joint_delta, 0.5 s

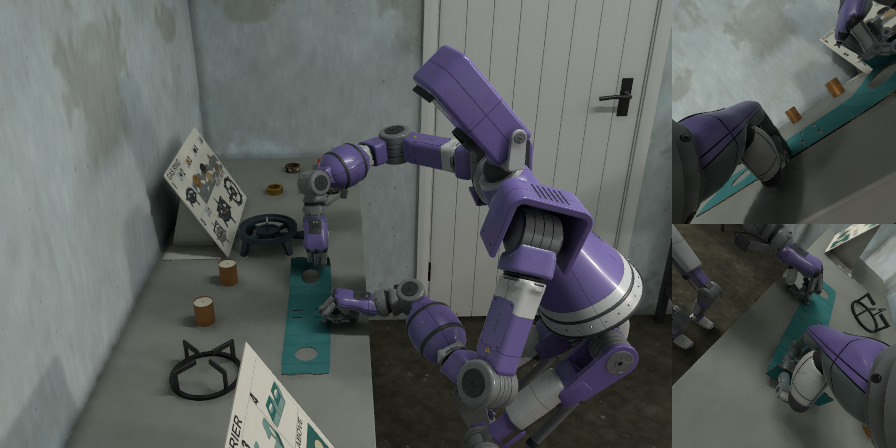R joints 117 52 -94 92 105 -68 -53, 515 -199 40, 0 -24 -97, 2 97 -24, 0, tips 18 37 106, 20 51 108, 6 44 69, -10 40 61. L joints 49 28 -60 122 -42 -68 70, 505 31 10, 66 -4 -75, -75 4 -66, 0, tips 21 -44 81, 17 -48 124, 6 -44 74, -10 -40 66. Torso joints 351. Base. Camera 471 1374 946, 0 -89 -45, -100 1 -3

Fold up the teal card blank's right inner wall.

R577349447502387378689500t501505498i500494496m500500495r500501496 L497500497488504504504500t500499500i503513494m500500500r500500500 B500500500
